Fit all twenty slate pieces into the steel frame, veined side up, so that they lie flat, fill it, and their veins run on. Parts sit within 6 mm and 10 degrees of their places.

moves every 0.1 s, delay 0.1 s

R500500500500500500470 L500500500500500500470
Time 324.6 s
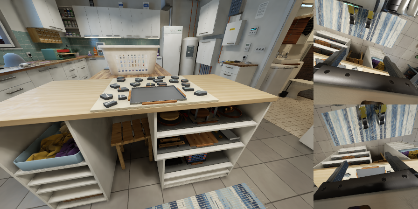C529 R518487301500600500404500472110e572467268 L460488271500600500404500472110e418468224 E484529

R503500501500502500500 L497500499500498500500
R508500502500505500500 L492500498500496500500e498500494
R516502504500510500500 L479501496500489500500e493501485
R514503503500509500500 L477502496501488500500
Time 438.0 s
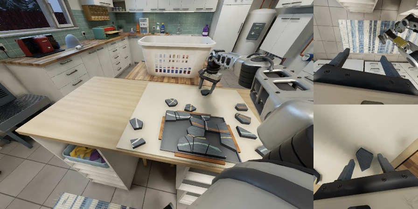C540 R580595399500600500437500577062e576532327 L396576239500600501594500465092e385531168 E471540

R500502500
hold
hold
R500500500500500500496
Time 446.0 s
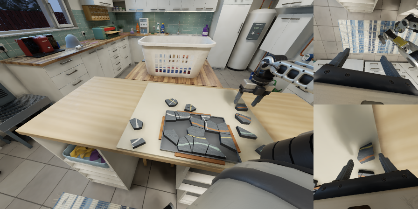C540 R618590360500600500597500475075e616535288 L396576239500600501594500465092e385531168 E471540

R498509501500500499500
R499512500
R499512500500500500494
R500509500e499504501
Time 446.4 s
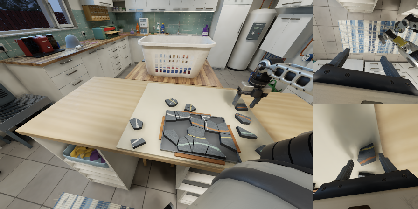C540 R617594360501600500597499475075e616535288 L396576239500600501594500465092e385531168 E471540

R500505500
hold
hold
hold
R500500501500500500496
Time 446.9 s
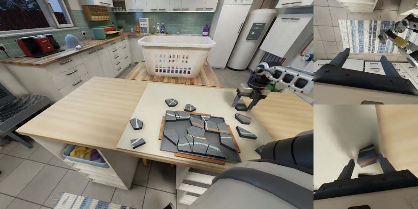C540 R617596360500600500597500475069e616536288 L396576239500600501594500465092e385531168 E471540

hold
R500500500500500500476
hold
hold
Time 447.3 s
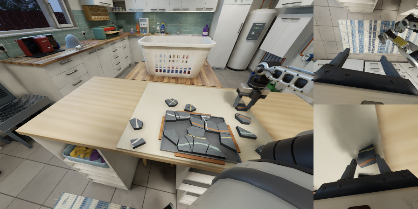C540 R617596360500600500597500475056e616536288 L396576239500600501594500465092e385531168 E471540

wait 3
R500492500
R499484499500498500500
R492482498500493500500
R483485495500485500500
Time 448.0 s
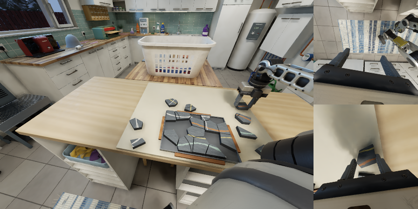C540 R617592360500600500597500477056e616536287 L396576239500600501594500465092e385531168 E471540

R469490491500472500500
R458494486500461500500
R450497484499454500500e502502494
R447499484499452500500e500504499
